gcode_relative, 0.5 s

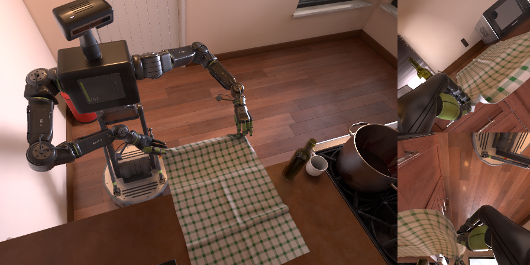R 328 191 952, 49 86 -12, -31 4 -95, 0, tips 14 39 125, 21 50 126, 4 49 126, -13 47 122, -27 48 109. L 330 576 953, 52 -9 -85, -84 14 -53, 0, tips 15 -36 125, 22 -51 126, 3 -52 126, -12 -47 122, -27 -90 109. Camera 929 140 1946, -55 20 -81, 30 95 3

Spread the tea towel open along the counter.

T1 G91 G1 X-29.7 Y0.2 Z-10.8 A-0.3 B-0.3 C1.8 S0.0
T2 G91 G1 X-28.4 Y-0.5 Z-10.4 A0.2 B1.5 C-2.4 S0.0
